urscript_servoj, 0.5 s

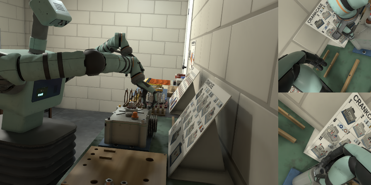R joints 115 1 -80 65 99 -107 131, 497 193 981, 1 0 -100, 99 -14 1, 11, tips 11 26 104, 18 50 105, 3 51 105. L joints -32 93 71 129 125 -90 54, 365 361 1093, 1 0 -100, -98 19 -1, 66, tips 13 0 105, 20 -79 106, 5 -78 105. Torso joints 202. Camera 741 -872 1241, -26 95 -18, 96 28 6
servoj([2.0144, 0.0221, -1.3928, 1.1317, 1.7313, -1.8737, 2.2895]) # right
rq_move(219) # right
set_thumb([0.011, 0.026, 0.104]) # right
set_index([0.018, 0.050, 0.105]) # right
set_middle([0.003, 0.051, 0.105]) # right
servoj([-0.5545, 1.6287, 1.2404, 2.2540, 2.1808, -1.5673, 0.9356]) # left
rq_move(46) # left
set_thumb([0.013, 0.000, 0.105]) # left
set_index([0.020, -0.079, 0.106]) # left
set_middle([0.005, -0.078, 0.105]) # left
set_torso([0.202])

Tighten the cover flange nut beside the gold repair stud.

servoj([1.8822, 0.1673, -1.2874, 1.3340, 1.5178, -1.6034, 1.7458]) # right
rq_move(191) # right
set_thumb([0.011, 0.021, 0.104]) # right
set_index([0.018, 0.056, 0.106]) # right
set_middle([0.003, 0.056, 0.105]) # right
servoj([-0.5544, 1.6308, 1.2420, 2.2557, 2.1811, -1.5682, 0.9395]) # left
rq_move(45) # left
set_middle([0.006, -0.079, 0.105]) # left
